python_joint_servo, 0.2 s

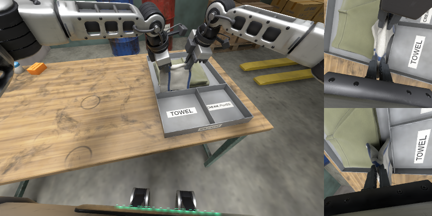R joints 89 25 -85 72 -92 72 121, 590 -80 167, 24 26 -93, -92 -23 -31, 8. L joints 98 18 -100 80 -94 62 -14, 567 6 165, 35 -22 -91, -92 -23 -30, 8. Torso joints 395. Base. Head 3 52. Camera 116 4 462, 62 3 -78, 5 -100 0
right.servo_j([1.548, 0.440, -1.489, 1.258, -1.608, 1.265, 2.111])
right.gripper.move(0.008)
left.servo_j([1.706, 0.306, -1.752, 1.393, -1.648, 1.089, -0.238])
left.gripper.move(0.008)
torso.move(0.395)
base.move(0.000, 0.000, 0.000)
head.move(0.050, 0.899)

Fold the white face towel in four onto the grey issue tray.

right.servo_j([1.539, 0.507, -1.497, 1.388, -1.637, 1.247, 2.178])
right.gripper.move(0.005)
left.servo_j([1.719, 0.324, -1.769, 1.490, -1.699, 1.086, -0.148])
left.gripper.move(0.004)
head.move(0.048, 0.899)
